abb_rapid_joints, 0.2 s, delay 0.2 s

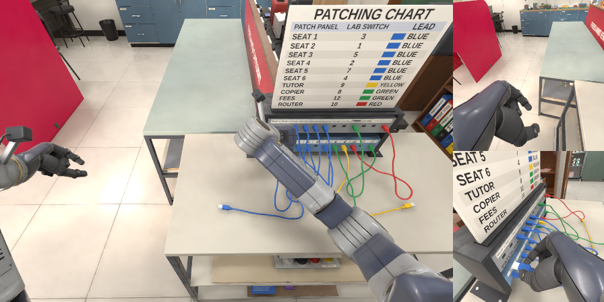R joints 12 49 -55 82 -13 -102 131, 627 -156 1011, 65 7 -75, 10 -100 -1, 2, tips 17 35 124, 16 59 125, 6 45 63, -10 43 56, -22 42 51. L joints 71 33 -33 114 45 -94 31, 457 370 1063, 28 -45 -85, -85 -53 0, 15, tips 15 -26 124, 15 -68 126, 6 -43 74, -10 -40 66, -21 -39 60. Torso joints 632. Base. Head 0 47. Camera 113 1 1493, 68 0 -73, 0 -100 0
T_ROB_R: MoveAbsJ [12.5,48.6,-55.3,82.2,-13.2,-101.9,130.6], vmax, fine, tool0;
T_ROB_R: g_MoveTo 1.5;
T_ROB_R: Set_thumb [16.7,35.3,124.1];
T_ROB_R: Set_index [15.7,58.8,125.4];
T_ROB_R: Set_middle [6.4,44.9,62.7];
T_ROB_R: Set_ring [-10.4,43.0,55.6];
T_ROB_R: Set_little [-22.2,42.3,50.6];
T_ROB_L: MoveAbsJ [70.8,33.3,-33.1,113.7,44.6,-94.1,30.8], vmax, fine, tool0;
T_ROB_L: g_MoveTo 15.2;
T_ROB_L: Set_thumb [15.3,-25.6,124.1];
T_ROB_L: Set_index [15.3,-68.4,125.6];
T_ROB_L: Set_middle [6.4,-43.2,74.5];
T_ROB_L: Set_ring [-9.7,-40.0,66.1];
T_ROB_L: Set_little [-21.2,-39.3,59.9];
Set_torso [632.2];
Set_base [0.0,0.0,0.0];
Set_head [0.0,47.0];

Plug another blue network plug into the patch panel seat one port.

T_ROB_R: MoveAbsJ [7.7,52.6,-51.5,69.5,-13.2,-100.3,135.3], vmax, fine, tool0;
T_ROB_R: g_MoveTo 0.0;
T_ROB_R: Set_thumb [17.4,47.3,120.1];
T_ROB_R: Set_index [17.7,45.7,121.3];
T_ROB_R: Set_middle [6.4,44.9,62.6];
T_ROB_R: Set_ring [-10.6,43.3,55.4];
T_ROB_R: Set_little [-21.9,42.4,50.7];
T_ROB_L: MoveAbsJ [70.9,33.2,-33.1,113.8,44.7,-94.1,30.8], vmax, fine, tool0;
T_ROB_L: g_MoveTo 15.5;
T_ROB_L: Set_thumb [15.4,-25.5,124.1];
T_ROB_L: Set_index [15.1,-67.7,125.6];
T_ROB_L: Set_middle [6.3,-43.3,74.6];
T_ROB_L: Set_ring [-10.4,-40.0,66.1];
T_ROB_L: Set_little [-21.0,-39.3,60.1];
Set_base [0.1,0.0,0.0];
Set_head [-0.2,46.9];
